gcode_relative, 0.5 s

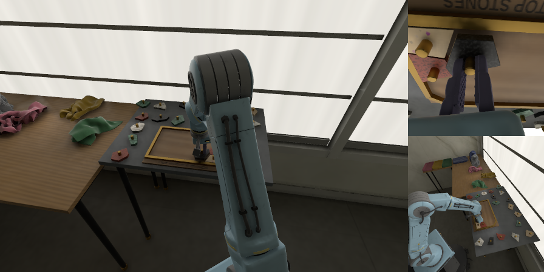R 535 -99 887, 1 0 -100, 34 94 0, 12. Base. Head -27 40. Camera 16 146 1446, 68 -35 -64, -45 -89 0

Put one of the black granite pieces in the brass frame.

G91 G1 X-2.6 Y0.4 Z-10.4 A0.0 B0.0 C0.0 S8.0
